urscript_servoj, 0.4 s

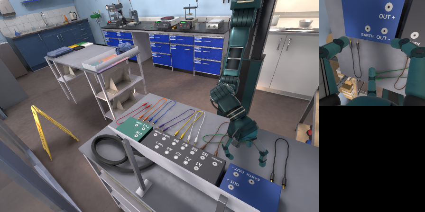R joints -10 38 84 46 -84 138, 598 210 968, 7 30 -95, -42 -86 -30, 94, tips 0 -61 153, 45 26 152, -46 27 153. Torso joints 676. Base. Camera 1043 224 1503, -59 -54 -60, -59 79 -12
servoj([-0.1703, 0.6563, 1.4579, 0.7967, -1.4594, 2.4054])
rq_move(92)
set_thumb([0.000, -0.061, 0.153])
set_index([0.045, 0.026, 0.152])
set_middle([-0.046, 0.027, 0.153])
set_torso([0.676])
set_base([0.000, 0.000, 0.0000])

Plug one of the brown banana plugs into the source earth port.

servoj([-0.1524, 0.5732, 1.5851, 0.7953, -1.5866, 2.1609])
rq_move(148)
set_thumb([0.000, -0.047, 0.153])
set_index([0.028, 0.016, 0.137])
set_middle([-0.030, 0.017, 0.140])
set_base([0.000, 0.000, 0.0001])
